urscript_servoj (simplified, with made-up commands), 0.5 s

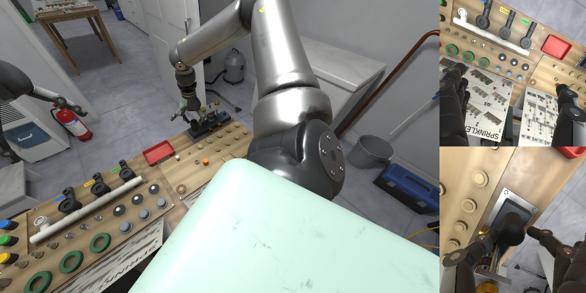R joints -49 128 20 94 -53 21 108, 512 -480 84, 0 0 -100, 96 28 0, 41, tips 0 -30 145, 23 102 129, 0 29 146, -23 97 134. L joints 133 -14 -121 57 -83 57 -118, 556 -67 363, 0 0 -100, 0 -100 0, 126, tips 0 76 145, 23 -74 147, 0 -74 147, -23 -74 147. Torso joints 730. Camera 96 -67 622, 33 -52 -79, -84 -54 0
right: servoj([-0.8582, 2.2325, 0.3431, 1.6390, -0.9172, 0.3731, 1.8805])
right: rq_move(171)
right: set_thumb([0.000, -0.030, 0.145])
right: set_index([0.023, 0.102, 0.129])
right: set_middle([0.000, 0.029, 0.146])
right: set_ring([-0.023, 0.097, 0.134])
left: servoj([2.3266, -0.2390, -2.1130, 0.9912, -1.4494, 0.9948, -2.0647])
left: rq_move(0)
left: set_thumb([0.000, 0.076, 0.145])
left: set_index([0.023, -0.074, 0.147])
left: set_middle([0.000, -0.074, 0.147])
left: set_ring([-0.023, -0.074, 0.147])
set_torso([0.730])

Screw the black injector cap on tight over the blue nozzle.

right: servoj([-0.8571, 2.2322, 0.3441, 1.6407, -0.9187, 0.3729, 1.8851])
right: rq_move(194)
right: set_thumb([0.000, -0.025, 0.145])
right: set_middle([0.000, 0.024, 0.146])
right: set_ring([-0.023, 0.102, 0.129])
